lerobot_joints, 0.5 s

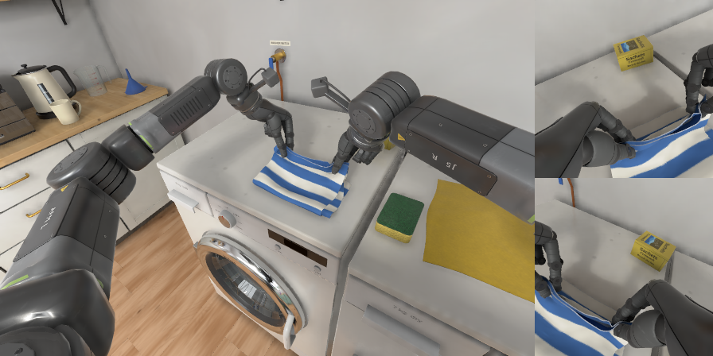R joints 105 -12 -86 55 -109 67 -105, 588 222 73, -13 34 -93, 99 5 -12, 0, tips 14 40 125, 24 50 126, 8 52 126, -10 43 56, -22 42 51. L joints 90 61 -64 79 92 -74 19, 588 360 73, -17 -34 -93, -99 7 15, 0, tips 16 -39 127, 25 -52 126, 9 -52 128, -10 -43 56, -22 -42 51. Torso joints 182. Head 36 32. Camera 150 57 424, 59 50 -63, 58 -81 -10
{"right_j1.pos": 104.6, "right_j2.pos": -11.8, "right_j3.pos": -85.6, "right_j4.pos": 55.1, "right_j5.pos": -109.3, "right_j6.pos": 67.0, "right_j7.pos": -104.5, "right_grip.pos": 0, "right_thumb_x.pos": 14.4, "right_thumb_y.pos": 39.5, "right_thumb_z.pos": 125.5, "right_index_x.pos": 24.0, "right_index_y.pos": 50.3, "right_index_z.pos": 125.7, "right_middle_x.pos": 7.7, "right_middle_y.pos": 51.8, "right_middle_z.pos": 126.5, "right_ring_x.pos": -10.3, "right_ring_y.pos": 43.2, "right_ring_z.pos": 56.1, "right_little_x.pos": -22.0, "right_little_y.pos": 41.9, "right_little_z.pos": 51.0, "left_j1.pos": 89.9, "left_j2.pos": 61.3, "left_j3.pos": -63.7, "left_j4.pos": 78.8, "left_j5.pos": 92.4, "left_j6.pos": -74.4, "left_j7.pos": 19.5, "left_grip.pos": 0, "left_thumb_x.pos": 15.9, "left_thumb_y.pos": -38.6, "left_thumb_z.pos": 126.5, "left_index_x.pos": 24.8, "left_index_y.pos": -51.6, "left_index_z.pos": 126.1, "left_middle_x.pos": 9.0, "left_middle_y.pos": -52.0, "left_middle_z.pos": 128.0, "left_ring_x.pos": -9.8, "left_ring_y.pos": -42.9, "left_ring_z.pos": 55.8, "left_little_x.pos": -21.9, "left_little_y.pos": -41.5, "left_little_z.pos": 51.0, "t1.pos": 182.3, "pan.pos": 36.3, "tilt.pos": 31.7}

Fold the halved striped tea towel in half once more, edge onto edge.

{"right_j1.pos": 106.0, "right_j2.pos": -10.4, "right_j3.pos": -85.8, "right_j4.pos": 60.1, "right_j5.pos": -110.3, "right_j6.pos": 68.2, "right_j7.pos": -101.0, "right_grip.pos": 0, "right_thumb_x.pos": 16.6, "right_thumb_y.pos": 61.5, "right_thumb_z.pos": 116.9, "right_index_x.pos": 20.9, "right_index_y.pos": 40.5, "right_index_z.pos": 121.7, "right_middle_x.pos": 5.4, "right_middle_y.pos": 40.8, "right_middle_z.pos": 120.4, "right_ring_x.pos": -10.4, "right_ring_y.pos": 43.5, "right_ring_z.pos": 55.9, "right_little_x.pos": -21.3, "right_little_y.pos": 41.1, "right_little_z.pos": 51.7, "left_j1.pos": 90.0, "left_j2.pos": 64.1, "left_j3.pos": -62.8, "left_j4.pos": 83.4, "left_j5.pos": 92.3, "left_j6.pos": -73.7, "left_j7.pos": 21.6, "left_grip.pos": 0, "left_thumb_x.pos": 17.4, "left_thumb_y.pos": -65.0, "left_thumb_z.pos": 117.3, "left_index_x.pos": 21.0, "left_index_y.pos": -40.2, "left_index_z.pos": 121.9, "left_middle_x.pos": 5.2, "left_middle_y.pos": -37.8, "left_middle_z.pos": 120.4, "left_ring_x.pos": -9.9, "left_ring_y.pos": -43.0, "left_ring_z.pos": 55.4, "left_little_x.pos": -21.6, "left_little_y.pos": -41.5, "left_little_z.pos": 51.0, "t1.pos": 182.3, "pan.pos": 36.2, "tilt.pos": 31.7}
